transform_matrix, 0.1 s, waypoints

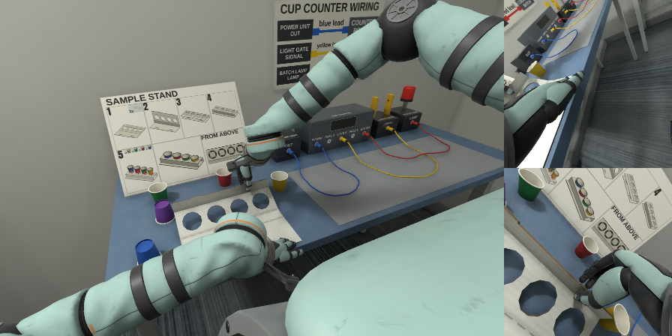R 577 5 64, 0 0 -100, 100 2 0, 13, tips 13 26 104, 18 52 105, 3 52 106. L 330 32 -4, -11 -5 -99, -69 72 4, 25, tips 46 -87 62, 22 -120 81, 4 -129 86. Base. Camera 53 185 444, 80 -31 -51, -38 -93 -4
right matrix: -0.015 1.000 -0.001 0.577 1.000 0.015 -0.002 0.005 -0.002 -0.001 -1.000 0.064; gripper: 0.013; thumb: 0.013 0.026 0.104; index: 0.018 0.052 0.105; middle: 0.003 0.052 0.106
left matrix: -0.712 -0.693 -0.110 0.330 -0.692 0.720 -0.055 0.032 0.118 0.037 -0.992 -0.004; gripper: 0.025; thumb: 0.046 -0.087 0.062; index: 0.022 -0.120 0.081; middle: 0.004 -0.129 0.086
base: 0.000 0.000 0.000

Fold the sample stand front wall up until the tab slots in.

right matrix: -0.014 0.992 -0.122 0.588 1.000 0.015 0.001 0.006 0.003 -0.122 -0.992 0.049
left matrix: -0.708 -0.691 -0.143 0.329 -0.695 0.719 -0.030 0.032 0.124 0.078 -0.989 -0.009; gripper: 0.010; thumb: 0.047 -0.088 0.063; middle: 0.002 -0.117 0.097
